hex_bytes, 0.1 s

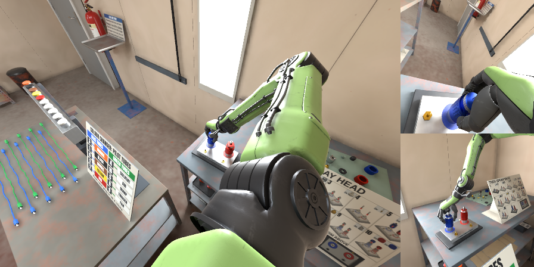R 59 648 519, 0 100 -1, -45 0 89, 37, tips 14 19 124, 24 71 125, 6 72 125, -11 43 56. Base. Head -52 50. Camera 1588, 0 77 64, 100 0 0

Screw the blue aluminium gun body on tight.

8027FB8027FD8128B8C4F800800800800800800800800800800800800800800800800800
